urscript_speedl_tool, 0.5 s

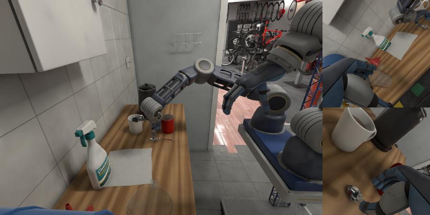R -59 468 717, 0 100 0, 9 0 100, 39, tips 13 16 104, 17 67 105, 4 68 105, -10 72 102. L 209 180 369, 0 100 0, 100 0 -8, 81, tips 13 10 103, 18 -89 104, 3 -89 105, -11 -90 102. Camera 531, -2 42 91, 100 5 0

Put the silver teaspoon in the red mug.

speedl(in_tool([0.010, 0.003, 0.032, 0.00, 0.00, 0.01]), a=5) # right
rq_move(94) # right
set_thumb([-0.001, -0.020, 0.002]) # right
set_index([0.000, 0.007, 0.001]) # right
set_middle([0.000, 0.008, 0.001]) # right
set_ring([0.000, 0.000, 0.000]) # right
speedl(in_tool([0.000, 0.000, 0.000, 0.00, 0.00, 0.00]), a=5) # left
rq_move(0) # left
set_thumb([0.000, 0.000, 0.000]) # left
set_index([0.000, 0.000, 0.000]) # left
set_middle([0.000, 0.000, 0.000]) # left
set_ring([0.000, 0.000, 0.000]) # left
